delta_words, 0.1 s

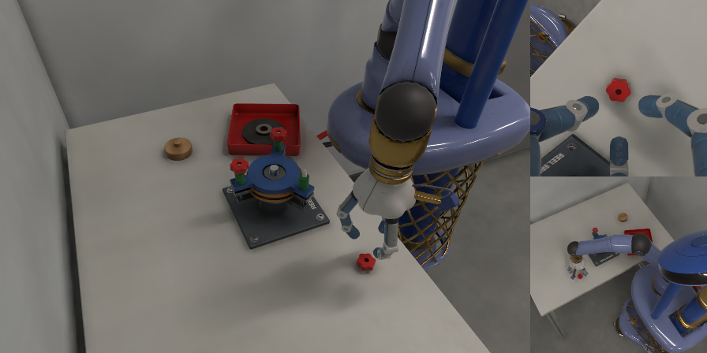R 172 560 443, 0 100 1, -77 1 -64, 42, tips 0 -29 146, 25 14 147, -25 15 147. Camera 647, -1 69 73, 100 1 0

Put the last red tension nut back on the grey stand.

R down 25 ccw 10t500500500i500499500m500500500
